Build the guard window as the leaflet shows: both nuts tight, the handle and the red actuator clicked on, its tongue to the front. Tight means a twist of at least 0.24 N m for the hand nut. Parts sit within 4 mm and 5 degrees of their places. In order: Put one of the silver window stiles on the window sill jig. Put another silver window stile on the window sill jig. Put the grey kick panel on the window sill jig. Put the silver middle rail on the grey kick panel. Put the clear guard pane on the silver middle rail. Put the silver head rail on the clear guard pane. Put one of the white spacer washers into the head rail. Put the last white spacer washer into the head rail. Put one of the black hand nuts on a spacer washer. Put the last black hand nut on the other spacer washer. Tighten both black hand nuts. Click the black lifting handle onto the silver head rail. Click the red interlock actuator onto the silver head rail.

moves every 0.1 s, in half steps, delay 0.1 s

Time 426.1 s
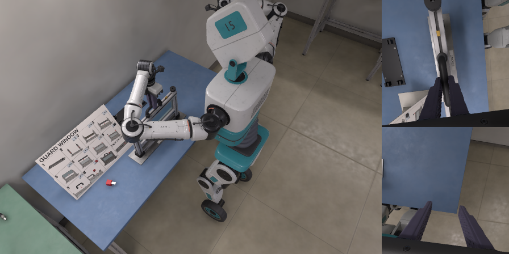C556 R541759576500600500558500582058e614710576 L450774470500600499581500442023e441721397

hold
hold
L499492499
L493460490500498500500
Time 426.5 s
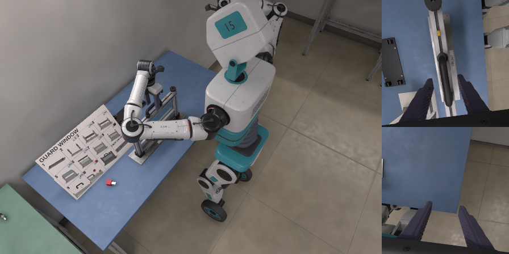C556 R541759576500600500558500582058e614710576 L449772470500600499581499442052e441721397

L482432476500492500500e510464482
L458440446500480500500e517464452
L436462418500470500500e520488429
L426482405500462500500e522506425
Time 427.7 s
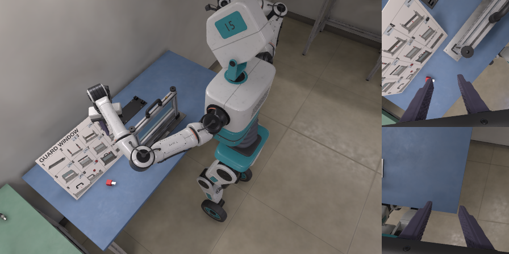C556 R541759576500600500558500582058e614710576 L405762413501600500594499535052e454723365

L433548417499442501500
L445576433497442503500e514512480
L458600452497444503500e514516480
L472612469499446501500
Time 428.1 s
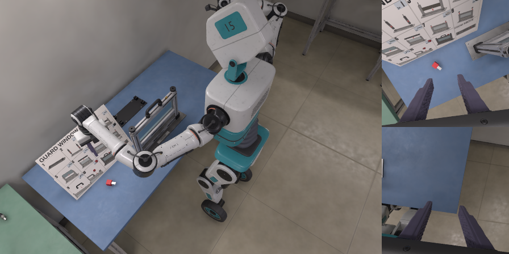C556 R541759576500600500558500582058e613710576 L395777400501600500573500568052e456726361

L482620481499448501500
L486622486500450503500
L486620486500452503500
L487620484501456501500
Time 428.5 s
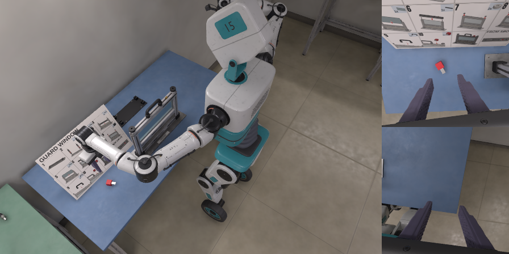C556 R541759576500600500558500582058e613710576 L391803396501600499541500591052e457732360

L487618487501460501500
L489610489500468503500
L490590490500476503500
L494548494
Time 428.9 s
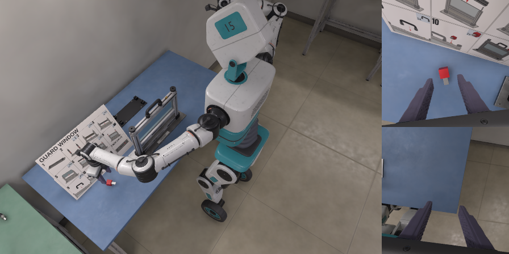C556 R541759576500600500558500582058e613710576 L389829392501600499516501599052e454737363

L497514500501496501500
L500500503
hold
L500504500
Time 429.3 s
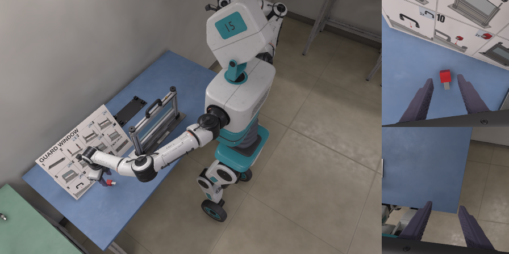C556 R541759576500600500558500582058e613710576 L389829392500600500515500599052e454738364

L500526500
L500548500
L499552501
L500542500
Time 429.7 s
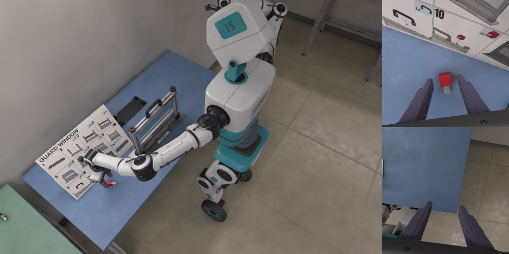C556 R541759576500600500558500582058e613710576 L389837392500600500515500599052e453740366

L500522500
L500506500
hold
hold
L500500500499502501460
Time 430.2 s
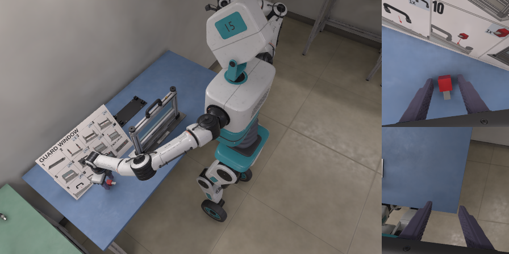C556 R541759576500600500558500582058e613710576 L389840392500600500516500599052e452741367

L500500500500502500460
L500498500500500500460
hold
L500500500500500500460
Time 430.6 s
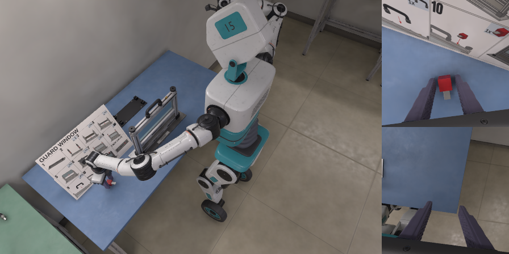C556 R541759576500600500558500582058e613710576 L389840393500600500516500599025e452741367

L501500499500500500475
L500494500
L500464500
L500428500
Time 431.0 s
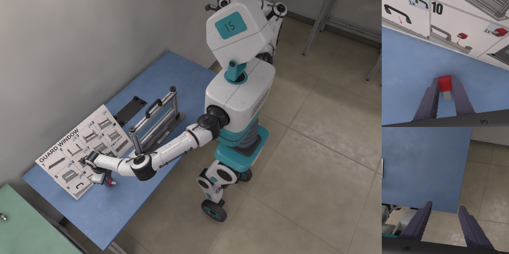C556 R541759576500600500558500582058e613710576 L389837392500600499516501599025e453740365

L500400500
L501386501
L501380501
L500380500
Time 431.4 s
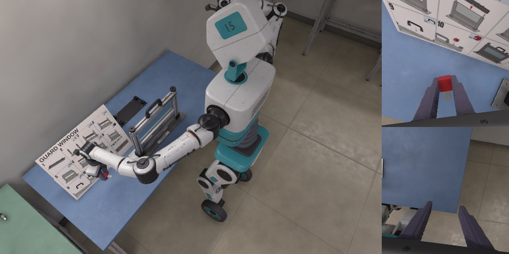C556 R541759576500600500558500582058e613710576 L389812393499600500516500599025e457734360

L500380500
L501380501e497472506
L501378501e490470513
L503380506e487472518
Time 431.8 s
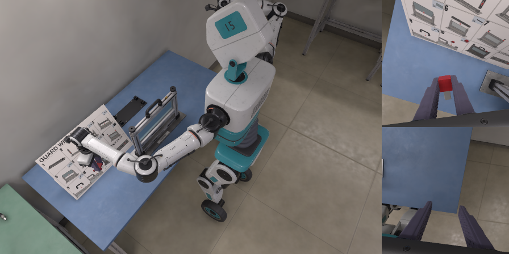C556 R541759576500600500558500582058e613710576 L389785393499600500516500599025e457729360

L513384516e490470518
L525394531499502499500
L545420560499506499500
L562448580499508499500
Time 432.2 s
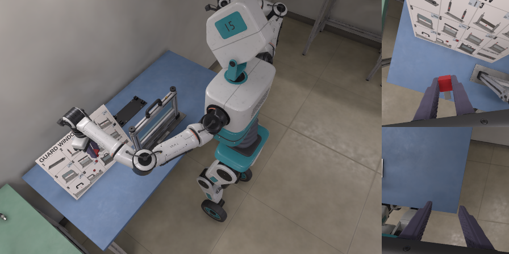C556 R541759576500600500558500582058e613710576 L395762400499600500518500598025e455723364

L570476591500510497500
L574494595501512499500
L576502597501512499500
L577502598501512496500
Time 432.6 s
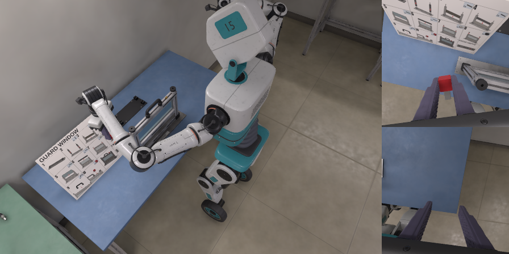C556 R541759576500600500558500582058e613710576 L413759423499600499527502596025e453722366

L577504598501514496500e481482535
L576504600501514499500
L576502600501514499500
L577504598503516497500
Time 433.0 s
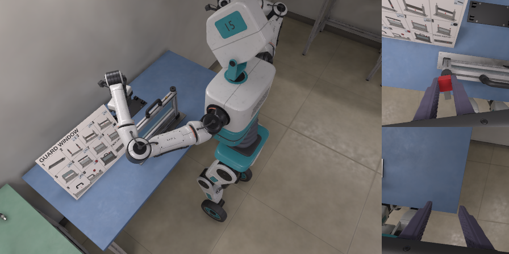C556 R541759576500600500558500582058e614710576 L427759442499600498536502593025e448718376

L577504598503516497500
L577502598501514499500
L577502598500514497500e484472583
L576502597500514497500
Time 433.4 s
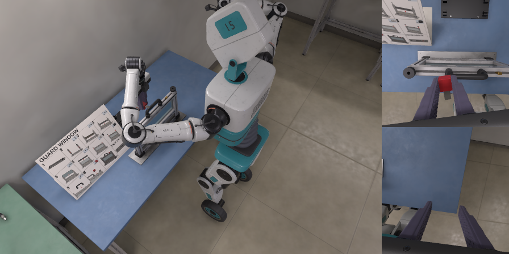C556 R541759576500600500558500582058e613710576 L444759464499600498547502588025e444713393

L576502597501514499500
L574510595503512500500
L569530590501510499500
L559552577501510499500
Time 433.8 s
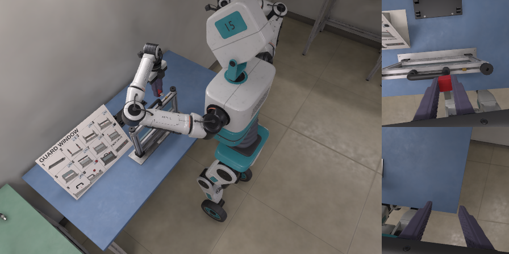C556 R541759576500600500558500582058e613710576 L461762485499600498555502584025e443710414

L535570547501508499500
L515574518503506500500
L503546503
hold
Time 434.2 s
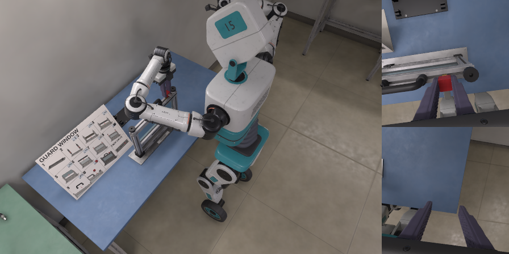C556 R541759576500600500558500582058e614710576 L466776491499600499559501581025e442716421

L500500500
hold
L499502501499500499500
L497504503490498496500
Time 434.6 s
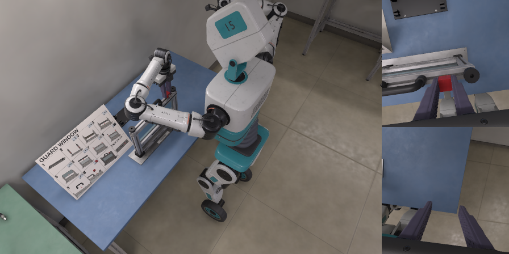C556 R541759576500600500558500582058e614710576 L466776491500600499559501581025e442716421

L497508503483498494500
L497508506480500494500
L499508504483500494500
L500510503490498496500
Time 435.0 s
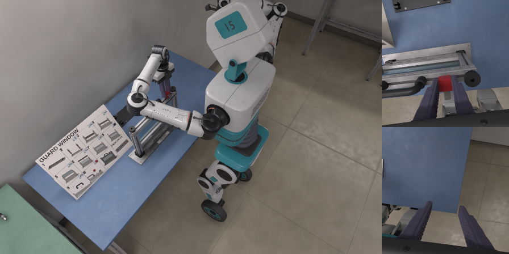C556 R541759576500600500558500582058e614710576 L465777492505599485558509581025e444717429

L500512500497500500500
hold
L500506497
L500506494
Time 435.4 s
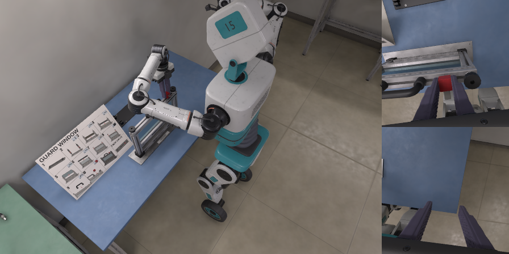C556 R541759576500600500558500582058e614710576 L465778492505599484558510581025e444717430

L501506490
L502506487503500500500
L500506486507500501500
L499508487517500506500
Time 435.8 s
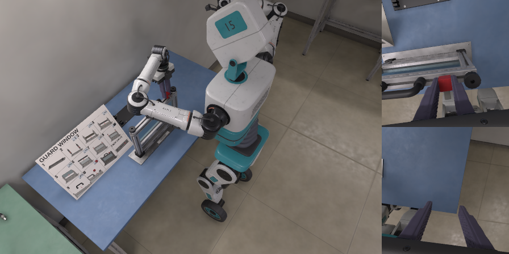C556 R541759576500600500558500581058e614710576 L465778492503600491558505581025e443717426

L500510489521500507500
L500512492513500504500
L499512496
hold
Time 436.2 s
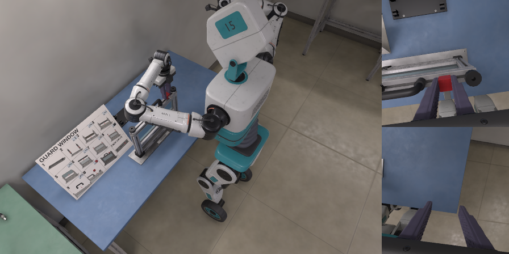C556 R541759576500600500558500582058e614710576 L465778491500600500558500581025e442717420

L500514497
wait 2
L501504496
L501496496
L500488497
